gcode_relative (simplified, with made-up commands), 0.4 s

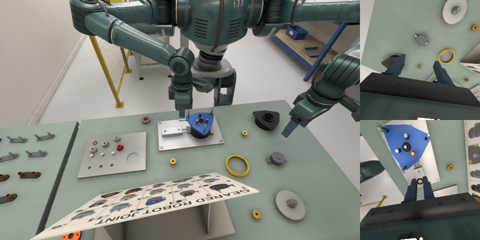R 397 -132 150, 1 -1 -100, 100 4 1, 16. L 490 234 187, -1 1 -100, 50 -86 -1, 73. Base. Camera 825 -118 605, -65 -3 -76, -4 100 -1

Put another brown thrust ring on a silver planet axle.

T1 G91 G1 X-11.3 Y84.8 Z-5.7 A0.0 B0.3 C-5.9 S10.1
